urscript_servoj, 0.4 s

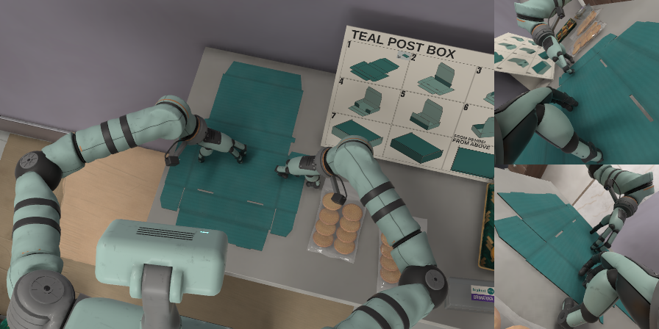R joints 69 57 -45 91 123 -79 -23, 568 -141 -1, 0 5 -100, 9 99 5, 27, tips 13 12 90, 13 67 91, 5 37 63. L joints 81 46 -55 92 107 -71 1, 576 38 13, 1 -1 -100, -26 97 -1, 75, tips 12 5 104, 18 -83 106, 3 -83 104. Torso joints 122. Base. Camera -71 -190 1413, 42 11 -90, 24 -97 0
servoj([1.2119, 0.9868, -0.7844, 1.5886, 2.1547, -1.3778, -0.4022]) # right
rq_move(168) # right
set_thumb([0.013, 0.012, 0.090]) # right
set_index([0.013, 0.067, 0.091]) # right
set_middle([0.005, 0.037, 0.063]) # right
servoj([1.4120, 0.8107, -0.9617, 1.5970, 1.8698, -1.2450, 0.0107]) # left
rq_move(17) # left
set_thumb([0.012, 0.005, 0.104]) # left
set_index([0.018, -0.083, 0.106]) # left
set_middle([0.003, -0.083, 0.104]) # left
set_torso([0.122])
set_base([0.000, 0.000, 0.0000])

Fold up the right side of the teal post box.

servoj([1.2323, 0.9622, -0.7973, 1.5782, 2.1387, -1.3755, -0.3827]) # right
rq_move(176) # right
set_thumb([0.014, 0.013, 0.091]) # right
set_index([0.013, 0.066, 0.092]) # right
set_middle([0.005, 0.037, 0.062]) # right
servoj([1.3982, 0.7990, -0.9696, 1.5771, 1.8617, -1.2420, -0.0088]) # left
set_thumb([0.013, 0.005, 0.104]) # left
set_middle([0.003, -0.083, 0.105]) # left
set_torso([0.121])
set_base([0.000, 0.000, 0.0001])
